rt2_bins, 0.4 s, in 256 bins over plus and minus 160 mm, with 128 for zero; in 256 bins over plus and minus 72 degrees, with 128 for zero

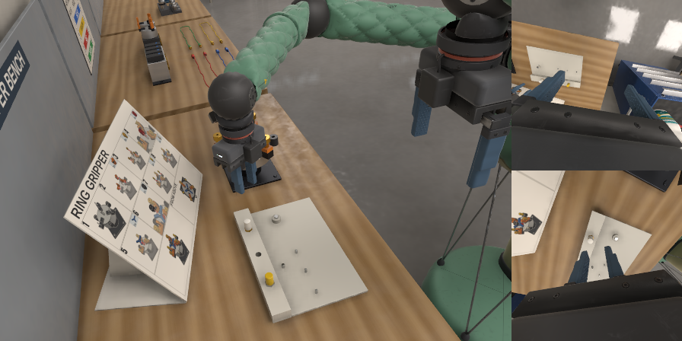R 881 -2 151, 0 0 -100, -81 -59 0, 30. L 655 302 376, 0 0 -100, 0 100 0, 110. Camera 964 657 686, -13 -78 -61, -97 24 -10

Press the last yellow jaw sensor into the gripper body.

0 129 213 109 128 128 128 187 128 128 128 128 128 128 0
